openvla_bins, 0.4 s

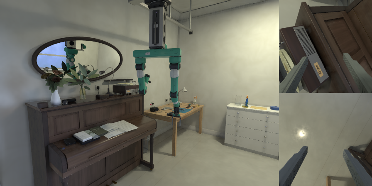R 456 394 1918, 0 99 12, -93 -5 35, 80. L 18 -78 2219, -33 57 75, 17 82 -54, 80. Base. Camera 1554, 0 -99 -13

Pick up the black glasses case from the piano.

128 128 128 128 128 128 255 128 128 128 128 128 128 255 57 198 166
